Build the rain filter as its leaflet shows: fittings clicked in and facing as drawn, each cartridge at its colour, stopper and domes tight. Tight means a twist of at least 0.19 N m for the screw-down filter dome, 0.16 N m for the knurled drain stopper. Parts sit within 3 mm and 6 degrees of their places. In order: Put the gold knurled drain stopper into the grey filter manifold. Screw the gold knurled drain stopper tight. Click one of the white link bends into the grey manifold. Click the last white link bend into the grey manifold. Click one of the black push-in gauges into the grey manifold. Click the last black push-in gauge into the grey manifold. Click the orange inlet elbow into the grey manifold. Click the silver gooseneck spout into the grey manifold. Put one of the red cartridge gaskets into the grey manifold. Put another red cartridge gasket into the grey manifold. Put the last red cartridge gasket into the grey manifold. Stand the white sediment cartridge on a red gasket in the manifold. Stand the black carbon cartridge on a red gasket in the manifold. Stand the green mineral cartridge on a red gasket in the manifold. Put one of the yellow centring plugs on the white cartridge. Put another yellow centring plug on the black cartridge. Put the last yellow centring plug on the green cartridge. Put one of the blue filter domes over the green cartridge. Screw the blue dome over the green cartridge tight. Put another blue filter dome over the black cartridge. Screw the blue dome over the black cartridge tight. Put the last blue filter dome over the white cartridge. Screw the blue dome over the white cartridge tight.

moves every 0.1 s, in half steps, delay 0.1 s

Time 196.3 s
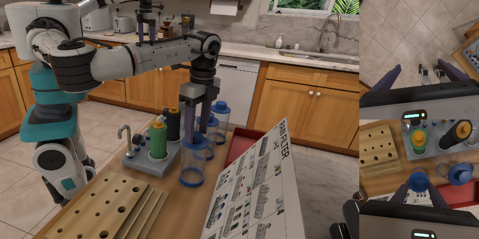C528 R519594396500600500564500577062e453534360 L458564573501600500554500416128e390508603

hold
hold
R500500500501500502460
R500500500501500502460
R500500500500500500460
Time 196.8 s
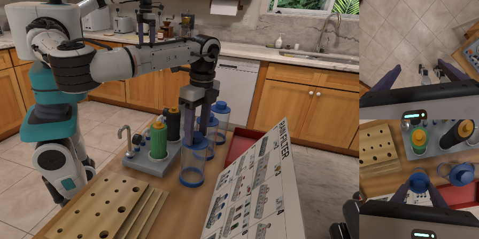C528 R519595396500600500564500577062e453534360 L458564574500600500554500416128e390509603

hold
R500500500500500500460
R500500500500500500490
R500500500500500500490
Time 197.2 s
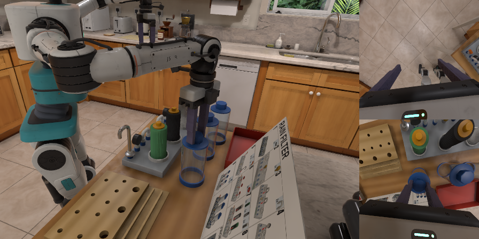C528 R519595396500600500564500577042e453534360 L458564574500600500554500416128e390509603

R500500500500500500490
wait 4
R499474498500492500500
R497444500500486500500
R490416501500478500500
R479402500500470500500
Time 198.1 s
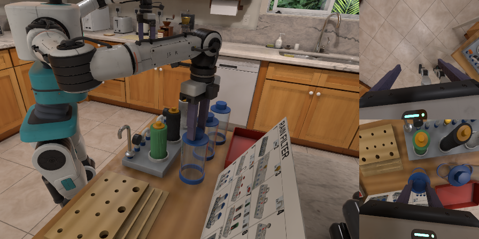C528 R518590396500600500560500580042e453533360 L458564573500600500554500416128e390509603

R470398502500466500500
R464404505500468500500
R465424509500472500500e494480500
R468442512500478500500e494470500
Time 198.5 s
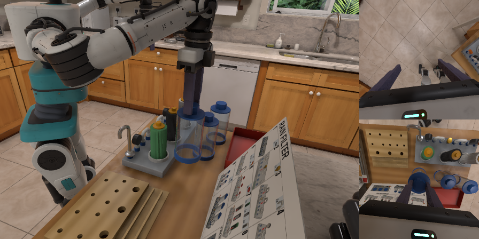C528 R512568396500600500539500592042e453530360 L458564573500600500554500416128e390509603

R471448512500480500500e486460496
R471448515500478500500e483452496
R466444519500478500500e483450499
R461442526500476500500e483446502
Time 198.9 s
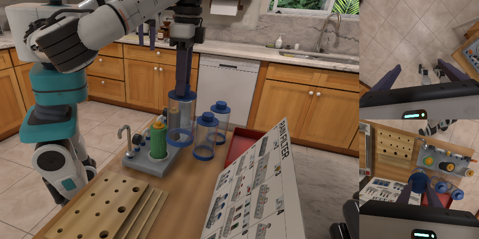C528 R506557399500600500523500597042e451522359 L458564573500600500554500416128e390509603

R457442532500472500500e483448504
R455442539501468502500e485450507
R456458544501466502500e489458509
R460478543500464500500
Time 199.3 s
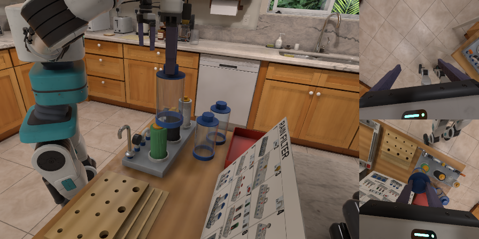C528 R496544406500600500502500600042e447511360 L458564573500600500554500416128e390509603

R471510536500466500500
R481540527501468502500
R489564515501476502500
R497578505502486499500
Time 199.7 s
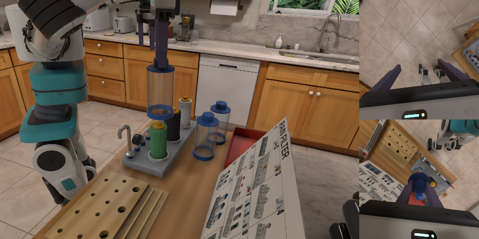C528 R490546414500600500476500597042e447509360 L458564574500600500554500416128e390509603

R498584501
R500584500
R500584500
R500584500
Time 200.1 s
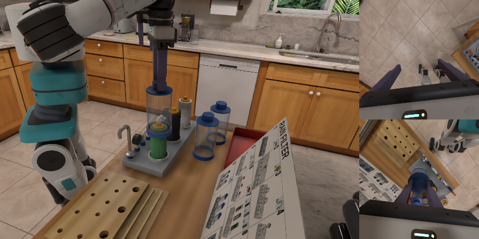C528 R489564414500600500470500595042e446519357 L458564573500600500554500416128e390509603

R500574500
R500560500
R500540500
R498516501
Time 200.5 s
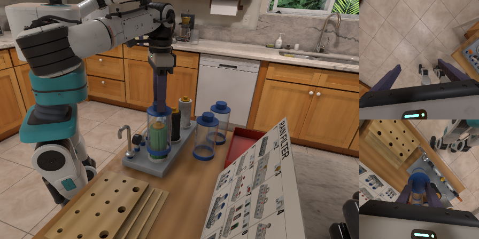C528 R489581414500600500470500595042e444526355 L458564573500600500554500416128e390509603

hold
hold
R500498500
R502504499498500501500
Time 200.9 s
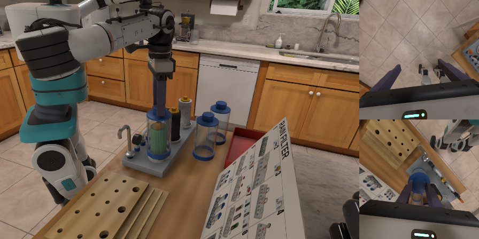C528 R489583414500600500470500595042e444526355 L458564574500600500554500416128e390509603

R500512497
R499514498
R500512500
R500506500
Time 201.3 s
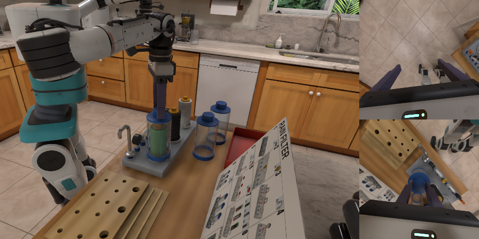C528 R489585414500600500470500595042e444527355 L458564573500600500554500416128e390509603

hold
hold
R500504500500546500500
R500504500500592500500
R500504500500610500500
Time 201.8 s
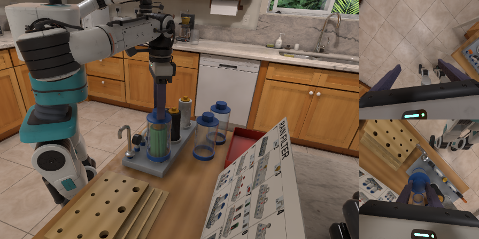C528 R489585414500600500493500600042e444527355 L458564573500600500554500416128e390509603

R500504500498610501500
R501504502498610501500
R501504502498612501500
R501502502498612501500
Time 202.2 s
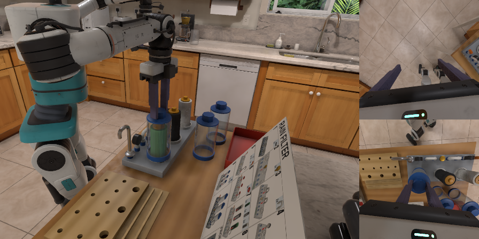C528 R489586414500600500560500580042e444527355 L458564573500600500554500416128e390509603

R501502502498610501500
R501502502498610501500e501492502
R501502502498610501500
R501502502498610501500
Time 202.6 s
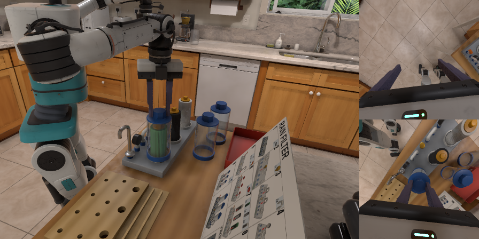C528 R489586414500600500600500499042e444527355 L458564573501600500554500416128e390509603

R501502502498612501500
R501502502500612503500
R500502500500610503500
R500502500500610503500
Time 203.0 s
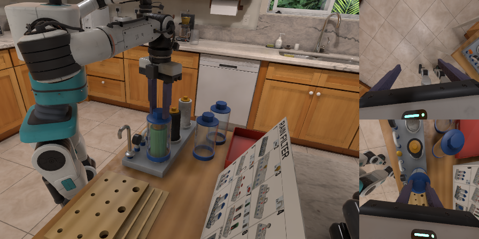C528 R489586414500600500574500433042e445527355 L458564573500600500554500416128e390509603

R500502500500612503500
R500502500500610503500
R500502500500610500500
R500502500500610500500
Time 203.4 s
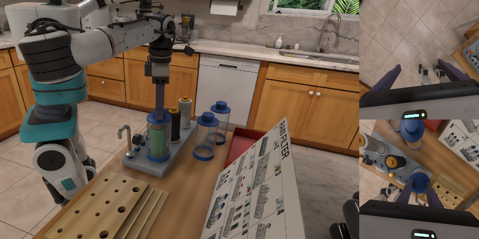C528 R489586414500600500490500401042e445528355 L458564573500600500554500416128e390509603

R500502500500610500500e498496501
R500502500498608501500
R500502500498608501500
R500502500498610501500
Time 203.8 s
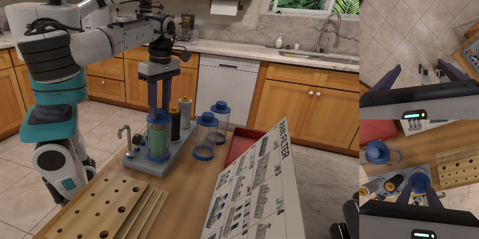C528 R489586414500600500426500433042e445528355 L458564573500600500554500416128e390509603

R500500500498610501500
R500500500498610501500
R500500500498602501500e498490501
R500500500498564501500
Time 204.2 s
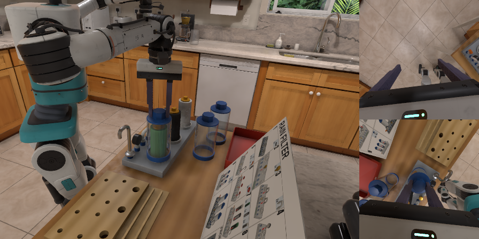C528 R489586414500600500400500509042e444528354 L458564573500600500554500416128e390509603

hold
hold
hold
R500502500498500501515
hold
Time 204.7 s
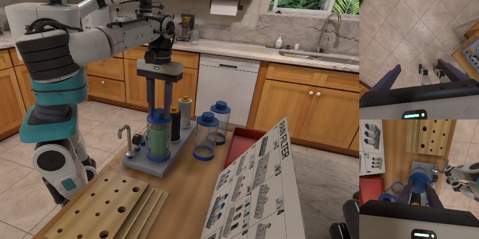C528 R489586414500600500407500536042e444527354 L458564573500600500554500416128e390509603

hold
hold
hold
hold
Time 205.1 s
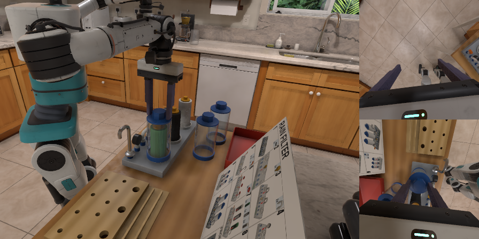C528 R489586414499600500407500537057e444527355 L458564574500600500554500416128e390509603

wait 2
R500500500501454502500
R500498500501408502500
R500500500502392499500
R500500500502392499500
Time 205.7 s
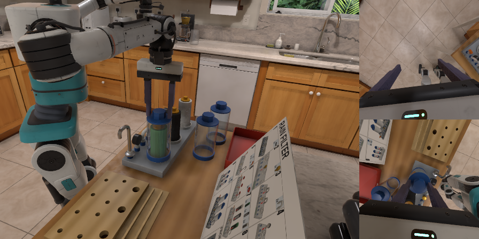C528 R489586414499600500400499504057e445527355 L458564573500600500554500416128e390509603

R500500500500392500500
R503500500500392500500
R501500502500390500500
R500500500500390500500
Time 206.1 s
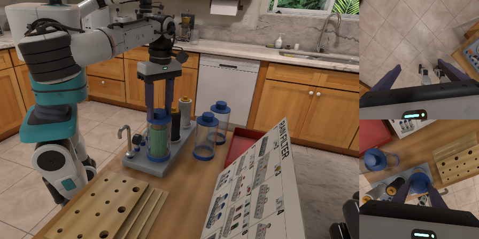C528 R490586414500600500437500422057e445528355 L458564574500600500554500416128e390509603

R500500500501390502500e498492501
R500500500501392502500
R500498500500392500500
R498500501500392500500
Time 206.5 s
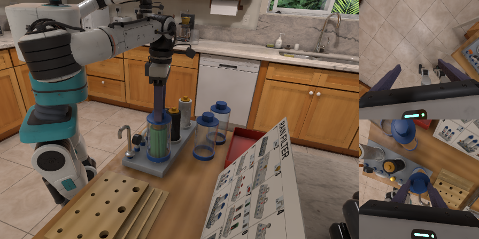C528 R490586414499600500504500400057e445527355 L458564574500600500554500416128e390509603

R500500500502390499500
R500500500502390499500
R500500500500392500500
R500500500500392500500
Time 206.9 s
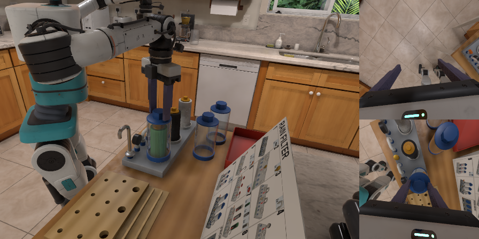C528 R489586414499600500576501435057e445528355 L458564573500600500554500416128e390509603

R500500500500390500500e501496502
R499500498500390500500
R500500500502392499500
R500500500503392500500
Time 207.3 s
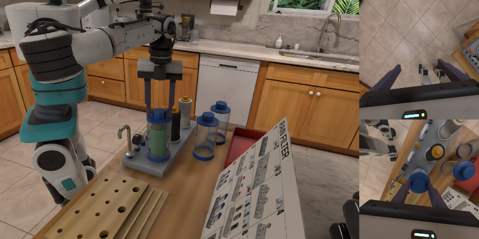C528 R489586414499600500597501523057e445528355 L458564573500600500554500416128e390509603

R500500500500392500500
R500500500500392500500
R500500500502390499500e497494503
R500500500502390499500
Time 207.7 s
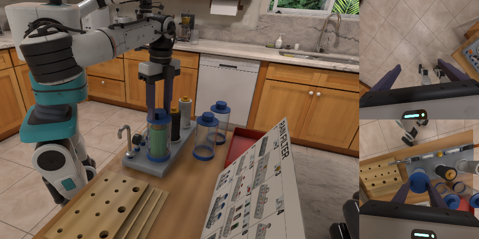C528 R489586414499600500559501581057e445528355 L458564573500600500554500416128e390509603

R500498500500392500500
R499500498500392500500
R500500500501390502500
R500500500501398502500
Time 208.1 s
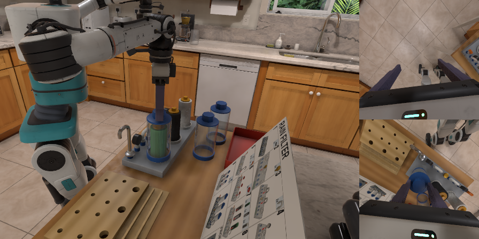C528 R489586414500600500480500598057e445528355 L458564574500600500554500416128e390509603

R500500500500438500500
R500500500502478499500
hold
hold
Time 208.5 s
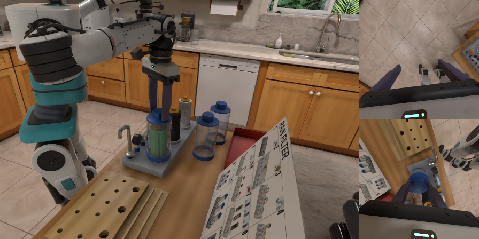C528 R489586414499600500436500577057e445528355 L458564574500600500554500416128e390509603

R500500500500500500460
R500500500500500500460
R500500500500500500460
hold
R500500500500502500460
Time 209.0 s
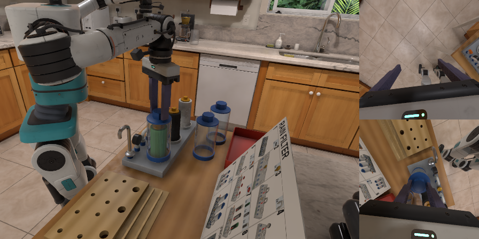C528 R489586414499600500436499577043e445529355 L458564573500600500554500416128e390509603

R500500500500502500490
R500500500500500500490
R500500500500500500490
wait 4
R500500500498546501500
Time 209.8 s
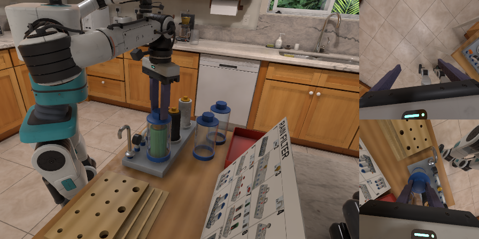C528 R489586414499600500436499577043e445529355 L458564573500600500554500416128e390509603

R500500500498592501500
R500500500498608501500e500490503
R500500500498608501500
R500500500498608501500
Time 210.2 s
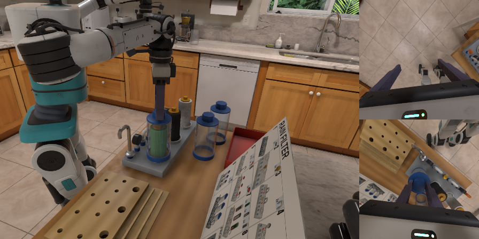C528 R489586414499600501496499600043e444528354 L458564573500600500554500416128e390509603

R500500500498608501500
R500500500498608501500
R500500500498610501500
R500500500497610503500
